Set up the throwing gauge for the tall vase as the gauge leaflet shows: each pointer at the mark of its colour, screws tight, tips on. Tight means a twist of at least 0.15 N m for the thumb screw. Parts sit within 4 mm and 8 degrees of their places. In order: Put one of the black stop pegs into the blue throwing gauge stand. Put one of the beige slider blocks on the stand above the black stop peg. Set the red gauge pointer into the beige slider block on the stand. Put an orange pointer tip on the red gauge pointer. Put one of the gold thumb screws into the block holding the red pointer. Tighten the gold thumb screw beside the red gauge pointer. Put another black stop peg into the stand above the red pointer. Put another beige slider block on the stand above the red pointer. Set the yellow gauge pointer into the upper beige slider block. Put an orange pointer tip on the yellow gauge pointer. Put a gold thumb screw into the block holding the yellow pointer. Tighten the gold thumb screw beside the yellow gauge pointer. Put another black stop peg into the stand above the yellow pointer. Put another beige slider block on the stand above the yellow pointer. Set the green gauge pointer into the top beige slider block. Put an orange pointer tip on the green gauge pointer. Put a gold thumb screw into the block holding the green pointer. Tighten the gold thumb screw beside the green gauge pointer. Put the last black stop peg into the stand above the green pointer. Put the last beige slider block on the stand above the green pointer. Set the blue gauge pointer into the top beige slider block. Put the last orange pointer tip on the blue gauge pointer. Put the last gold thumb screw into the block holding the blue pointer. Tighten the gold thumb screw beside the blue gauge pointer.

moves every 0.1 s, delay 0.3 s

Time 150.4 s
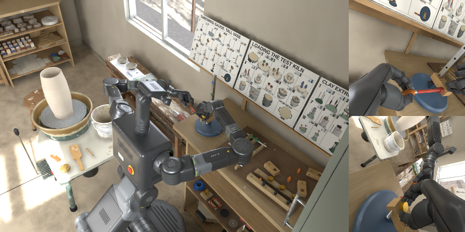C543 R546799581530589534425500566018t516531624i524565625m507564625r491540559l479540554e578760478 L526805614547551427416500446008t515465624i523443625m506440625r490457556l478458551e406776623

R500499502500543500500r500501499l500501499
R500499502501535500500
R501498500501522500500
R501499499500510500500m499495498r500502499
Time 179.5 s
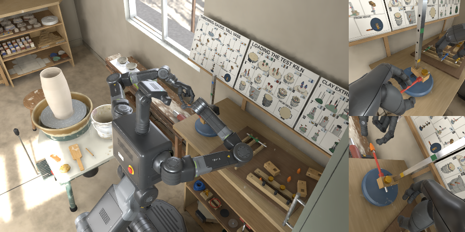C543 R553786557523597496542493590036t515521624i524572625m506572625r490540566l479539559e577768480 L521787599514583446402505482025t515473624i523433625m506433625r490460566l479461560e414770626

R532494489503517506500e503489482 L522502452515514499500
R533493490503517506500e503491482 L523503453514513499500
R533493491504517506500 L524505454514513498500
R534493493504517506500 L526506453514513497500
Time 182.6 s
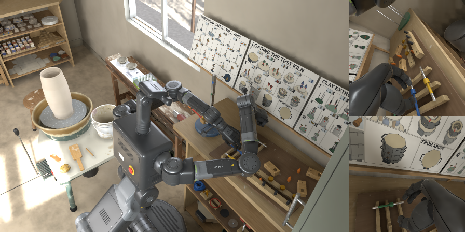C543 R609776543494598518600504506036t515521624i524572625m506572625r490540566l479539559e581763461 L578800523528594519429508570025t515473624i523433625m506433625r490460566l479461560e501761594

B501456463
B501453460
B501456463
B500466471
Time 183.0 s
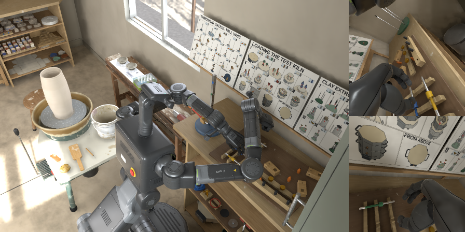C543 R616776529496598518600504501036t515521624i524572625m506572625r490540566l479539559e584763448 L584799511530594516432509573025t515473624i523433625m506433625r490460566l479461560e511762584

B500479482
hold
hold
hold
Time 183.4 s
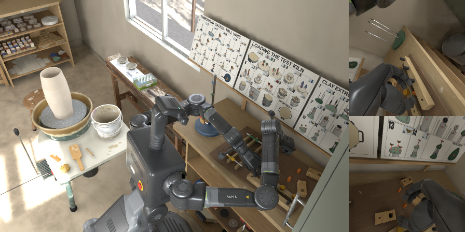C543 R631777493497598520599505490036t515521624i524572625m506572625r490540566l479539559e589762419 L597800479531594514441507580025t515473624i523433625m506433625r490460566l479461560e531761562

hold
hold
hold
hold
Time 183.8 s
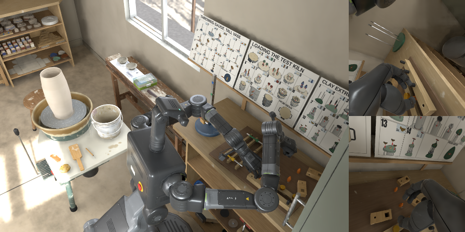C543 R631776493498598519599504489036t515521624i524572625m506572625r490540566l479539559e589762417 L597799478531594513442508581025t515473624i523433625m506433625r490460566l479461560e533762561

hold
hold
hold
hold
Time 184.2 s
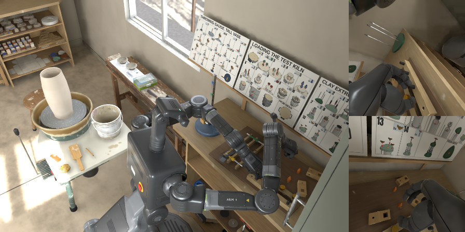C543 R632776491498598519599505489036t515521624i524572625m506572625r490540566l479539559e589763416 L598800476531594514442508581025t515473624i523433625m506433625r490460566l479461560e533761560

L507500497500503497500
L516500495501506494500
L523502493501508491500
L525503492500508490500
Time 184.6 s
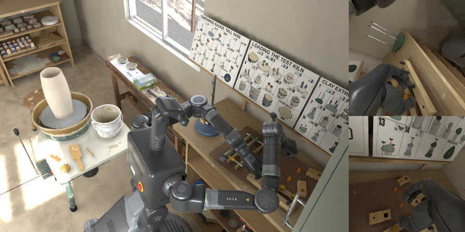C543 R631776491498598519599504489036t515521624i524572625m506572625r490540566l479539559e589763416 L598800477531594513442508581025t515473624i523433625m506433625r490460566l479461560e533761560

L521507494500507491500
L514509497500506493500
L506506499500504496500
hold
